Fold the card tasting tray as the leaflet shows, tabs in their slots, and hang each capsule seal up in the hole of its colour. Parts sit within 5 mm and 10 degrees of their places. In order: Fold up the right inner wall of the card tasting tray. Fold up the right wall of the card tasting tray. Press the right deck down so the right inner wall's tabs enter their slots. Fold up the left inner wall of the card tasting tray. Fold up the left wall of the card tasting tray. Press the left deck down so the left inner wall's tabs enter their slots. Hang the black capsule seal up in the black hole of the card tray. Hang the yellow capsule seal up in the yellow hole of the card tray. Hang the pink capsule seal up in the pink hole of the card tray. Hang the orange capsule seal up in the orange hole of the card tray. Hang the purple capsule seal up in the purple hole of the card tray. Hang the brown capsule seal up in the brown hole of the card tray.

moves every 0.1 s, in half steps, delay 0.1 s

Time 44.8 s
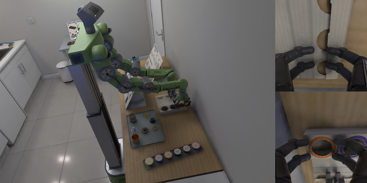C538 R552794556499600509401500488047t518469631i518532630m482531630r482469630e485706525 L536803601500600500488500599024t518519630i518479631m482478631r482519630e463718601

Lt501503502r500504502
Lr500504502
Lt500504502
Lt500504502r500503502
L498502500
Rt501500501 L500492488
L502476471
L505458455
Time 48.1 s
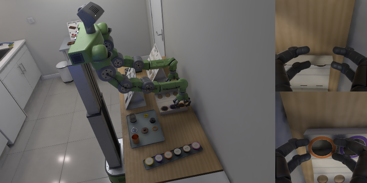C538 R552795556499600509401500488046t519469631i518532630m482531630r482469630e485706525 L544788621500600500599500512045t519531631i518469631m482470631r482531631e470708610

L499536506
Rt499499502 L496570513
Ri500507507 L497576509
L500564502500498498500
L501540496
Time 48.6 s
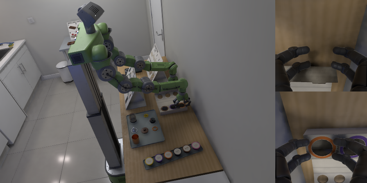C538 R552795556499600509401500488046t518470631i518532630m482531630r482469630e485706525 L543801623499600500599501512046t519531631i518469631m482470631r482531631e473709611

L501518492
Ri500506507 L502504486
Rt500498502 L501500482m500499500
L500494486r500501500
L501488492
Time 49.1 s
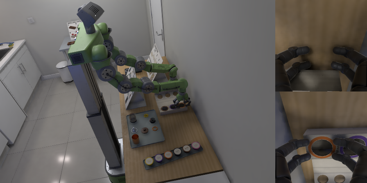C538 R552795556499600509401500488046t518470631i518532630m482531630r482469630e485706525 L544804620500600500599500512046t519531631i518469631m482469631r482530631e474709610

Rt501498501 L501482492
L500476488
L502472486
Rt500499502 L503474481
L503486477m500499500
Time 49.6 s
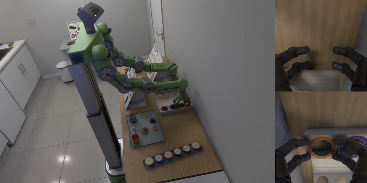C538 R552795556499600509401500488047t519469631i518531630m482531630r482469630e485706525 L544798618501600500599499512045t519531631i518469631m482469631r482531631e472710609

L504498473
L505512467
L506524461
L506528459
L506524461
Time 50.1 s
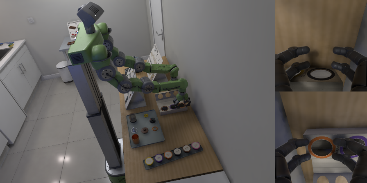C538 R552795556499600509401500488046t519469631i518532630m482531630r482469630e485706525 L545800610500600500599500512045t519531631i518469631m482468630r482531631e473710606

Rt499499501 L502514475
L501506492m500501500
hold
Rt500499502 Lm500501500
L502500498
L502502488
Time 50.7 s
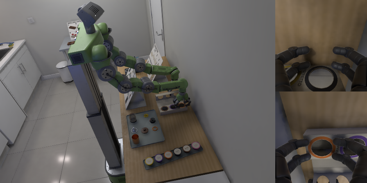C538 R552795556499600509401500488046t518469631i518531630m482531630r482469630e485706525 L545802606500600500599500512045t519531631i518469631m482469630r482531631e474710603

L503502481
L503496483
L502490490
L501486492
L503484491m500501501
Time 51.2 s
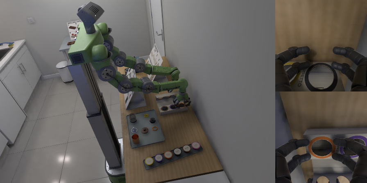C538 R552795556499600509401500488046t518470631i518532630m482531630r482469630e485706525 L545801603500600500599500512045t519531631i518469631m482469631r482531631e474710602

L502482488m500501500r500499499
L502484488m500501500
L502502500
L500520512
Rt501499501 L500528510
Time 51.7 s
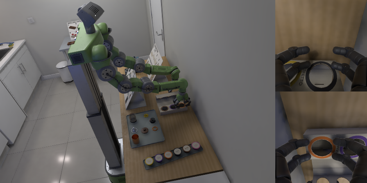C538 R552794556499600509401500488046t518469631i518532630m482531630r482469630e485706525 L546800603500600500599500512045t519531631i518469631m482470631r482531630e474710602

L500528502
L501518494
Ri500506508 L502508486
Rt500499502 L503496479r500500501
L502490473m500499500
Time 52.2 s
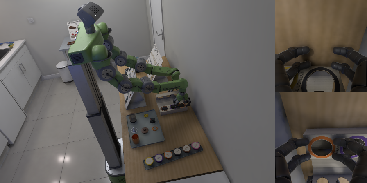C538 R552795556499600509401500487046t519469631i518531630m482531630r482469630e485706525 L546804603500600500599500512045t519531631i518469631m482470631r482530630e476709602

L503484469m500499500
L503482467
Ri500507507 L503484467
Rt499499501 L501486467r500501500
Ri500508507 L500488474
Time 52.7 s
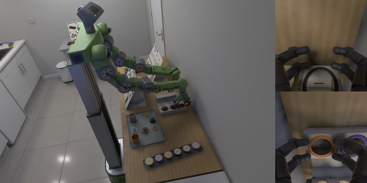C538 R552794556499600509401500488045t519469631i518531630m482531630r482469630e485706525 L546799599501600500599499512045t519531631i518469631m482469630r482530630e474709601

L499490482r500502501
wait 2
Ri500509507 Lr500501501
Rt500498502 L501500494m500498501
hold
L501504492
L500506488
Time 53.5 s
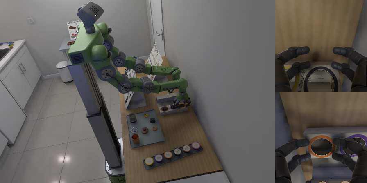C538 R552794555499600509401500488045t518470631i518531630m482531630r482469630e485706525 L546797597500600500599500512045t519531631i518469631m482470630r482531631e474709599

R488530498 L501506484m500498502
L501506482m500498502
Ri500510507 L500508486
hold
Lr500503502
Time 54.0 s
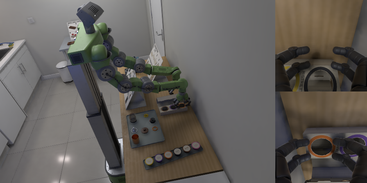C538 R552794556499600509401500488045t518470631i518531630m482531630r482469630e485706525 L547797595501600500599499512045t519531631i518469631m482469630r482530630e474709599

hold
Rt500497501 L499508494m500499503
L499496496
L499480494
Ri500511507 L503460479
L506448463m500498501
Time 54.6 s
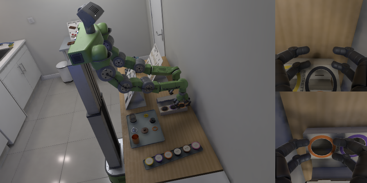C538 R552795555499600509401500488046t518470630i518531630m482531630r482469630e485706525 L546795595500600500599500512045t519531631i518469631m482469632r482532632e473709599

L506468463504500499500m500499500r500501499
L502498473508500501500m500500499r500499499
Rt501498502 L503512481m500501498r500498499
L502516486m500501498
L501512492
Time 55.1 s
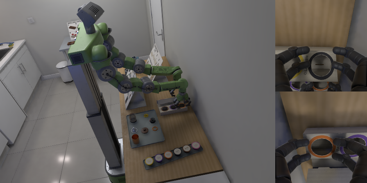C538 R552795556499600509401500488046t519469630i518531630m482531630r482469630e485706525 L548790587500600504599499512045t519531631i518469631m482468631r482532631e474707594

Rt500498502
hold
hold
Ri500510508 L501508496
Rt499498502 L501514494
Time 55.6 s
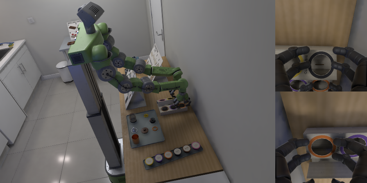C538 R552795556499600509401500488046t519469630i518532630m482531630r482469630e485706525 L548791586500600504599499512045t519531631i518469631m482469630r482531631e474707594

L501514494r500500499
L501512496
hold
hold
Lr500500501
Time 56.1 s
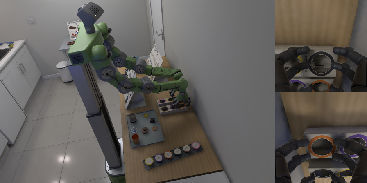C538 R552795556499600509401500488046t518469631i518532630m482531630r482469630e485706525 L548793585500600504599499512045t519531631i518469631m482469630r482531630e475707593

hold
Lm500500501
L502504498
Rt500499502 L501506494
Rt501499502
L500504498
Ri500510508
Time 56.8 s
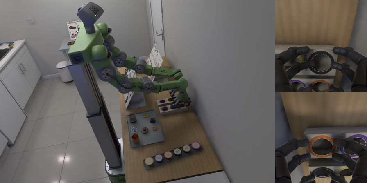C538 R552795556499600509401500488046t518470631i518532630m482531630r482469630e485706525 L548794584500600503599499512045t519531631i518469631m482469630r482531631e476707593

hold
L500502502498500500500
L499504506490500500500
Rt500498501 L500504510482500499500m500499501
L500506510473500498500
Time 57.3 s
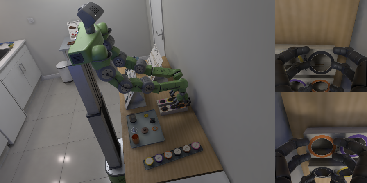C538 R552795556499600509401500487046t519470631i518532630m482531630r482469630e485706525 L548794585501600498599500512045t519531631i518469631m482470630r482531631e475708595

Rt499498501 L501506506469500497500r500501500
L500506500479500497500
L501504496
hold
L501504496500500500500
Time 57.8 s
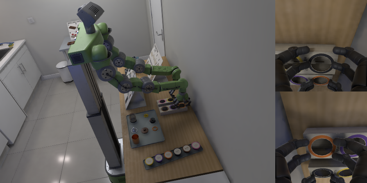C538 R552795556499600509401500488046t518469631i518531630m482531630r482469630e485706525 L548795585502598481599500512045t519531631i518469631m482469630r482531630e473710599

Rt500499502
hold
hold
L501502496
L501502494
Lm500498501
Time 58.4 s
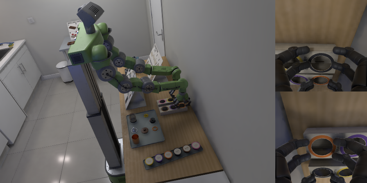C538 R552794556499600509401500488046t518469631i518532630m482531630r482469630e485706525 L548795585502598481599500512045t519531631i518469631m482469630r482531630e473710599

hold
hold
Rt501498501 L501504494r500500501
hold
L501502494
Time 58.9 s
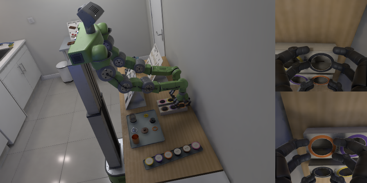C538 R552795556499600509401500488046t519469631i518532630m482531630r482469630e485706525 L548795584502598481599500512046t519531631i518469630m482469631r482531631e474710599

hold
hold
Rt500499502
hold
L502502498508500501500r500499500
Rt499499501 L502500498518500501500
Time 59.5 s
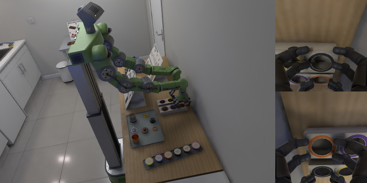C538 R552794556499600509401500487046t519469631i518532630m482531630r482469630e485706525 L548795584502598482599500512046t519531631i518469631m482469631r482531631e474710599

L500498498525500502500
L500498498523498503500
L500500498514498502500r500501500
hold
hold
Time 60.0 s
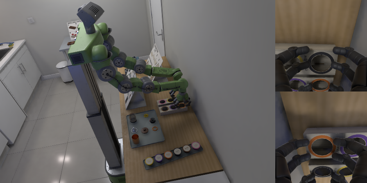C538 R552794556499600509401500488046t518469631i518532630m482531630r482469630e485706525 L548794584501600498599499513046t519531631i518469631m482469631r482531631e475708594

L500502502506500501500
L500502502510500502500
L500504500508500501500
L500506500
L500508502
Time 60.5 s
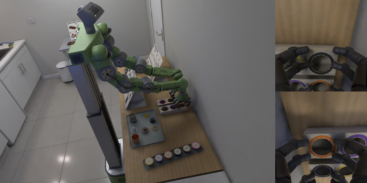C538 R552794556499600509401500488046t518469631i518532630m482531630r482469630e485706525 L548794584500600503599500513046t519531631i518469631m482469631r482531631e476707593

L500510502
Rt501499502
hold
hold
L500496500m500500502
L500486498
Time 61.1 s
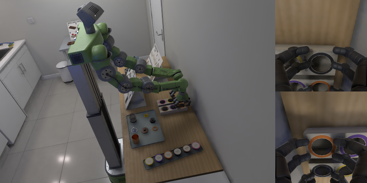C538 R552794556499600509401500488046t519469631i518531630m482531630r482469630e485706525 L548795584500600503599499513046t519531631i518469631m482468630r482531630e476707593

Rt500499501 L502486498
Lm500501500
Rt499498501 Lm500501499
hold
R486526498
R486506498 L500490500
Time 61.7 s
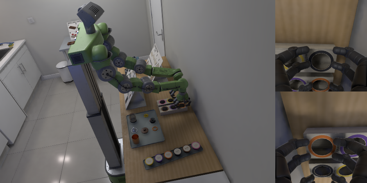C538 R552794556499600509401500488046t518469631i518532630m482531630r482469630e485706525 L548793584500600503599499513046t519531631i518469631m482469631r482531631e475707593

R485482496504504499500 L500474500500498500500
R486462488507528493500t501500500i500511505e447538474 L495450507497480494500
R486444478510552486500t500501499i500504500 L484432515492462487500
R480442463510564484500t500501499i500493495 L473424524490452485500
R478452451510566486500i500491494 L469428533490450485500
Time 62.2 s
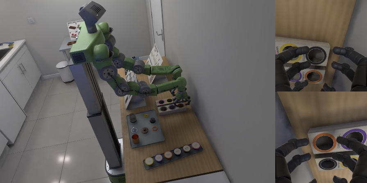C538 R551787554505599513400504507056t518469632i518541637m482531630r482469630e475713520 L548783585505600501596495527046t519531631i518469631m482469631r482531631e468709595

R483464444510566486500i500493495 L471434537490452485500
R487472439510566486500 L472440541490452485500
R486476437508566487500i500498499 L473442545490450485500
R484480438508566487500 L471442545490450485500
R482482438508566487500 L467442546488452486500
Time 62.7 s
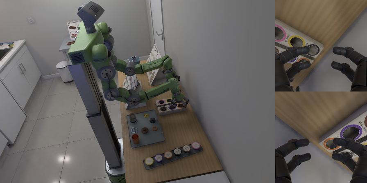C538 R547776537528595510429514569046t518469631i518531631m482531630r482469630e453722510 L540763596522597496569487571046t519531631i518469631m482469631r482531631e448715601

R482482434508566487500 L463444546488452486500
R482484436508566487500 L463446546490450487500
R482488436508566485500 L465446548490450487500
R486490435508566485500 L467448550490452485500
R486490435508566487500 L465448550490450485500
